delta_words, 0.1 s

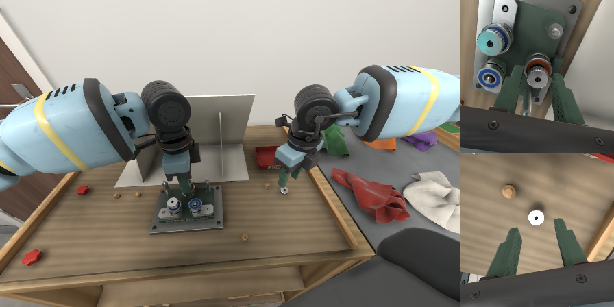R 162 352 294, 0 100 0, 82 0 57, 41. L -112 336 269, 0 100 0, -15 0 99, 34. Base. Camera 1289, 0 66 75, 100 0 0

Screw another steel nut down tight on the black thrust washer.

R up 1 L left 1 ccw 10 B500500500
